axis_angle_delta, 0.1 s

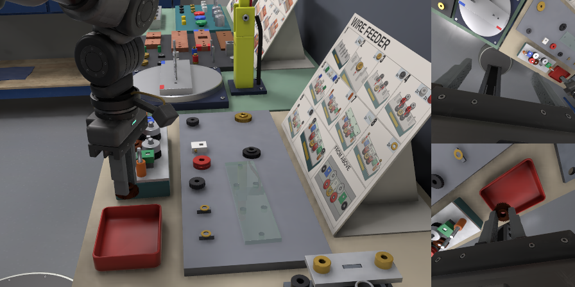R 299 -466 101, 0 1 -100, -59 -81 0, 21. L 457 -11 447, 0 0 -100, 0 -100 0, 110. Camera 195 -1110 504, 33 82 -47, 93 -38 -2

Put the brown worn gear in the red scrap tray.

right position: -0.9 -3.2 -1.9; rotation: -0.55 -0.73 -0.42 0.2; gripper: 1.7
left position: 0.0 0.0 0.0
